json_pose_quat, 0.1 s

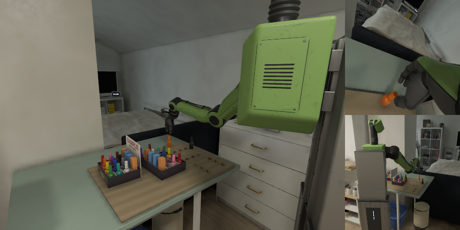R 635 -452 939, 0 -1 -100, 71 -70 0, 32, tips 15 23 124, 24 70 126, 6 70 125, -10 40 66. Base. Camera 41 558 1310, 48 -85 -22, -87 -49 0
{"arm": {"position": [0.635, -0.452, 0.939], "rotation": [0.003, 0.923, 0.385, -0.004], "gripper": 0.032, "thumb": [0.015, 0.023, 0.124], "index": [0.024, 0.070, 0.126], "middle": [0.006, 0.070, 0.125], "ring": [-0.010, 0.040, 0.066]}, "base": [0.000, 0.000, 0.000]}

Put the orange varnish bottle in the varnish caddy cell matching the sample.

{"arm": {"position": [0.635, -0.450, 0.926], "rotation": [0.002, 0.923, 0.385, -0.002], "gripper": 0.025, "thumb": [0.015, 0.027, 0.124], "index": [0.024, 0.068, 0.125], "middle": [0.006, 0.068, 0.125]}}
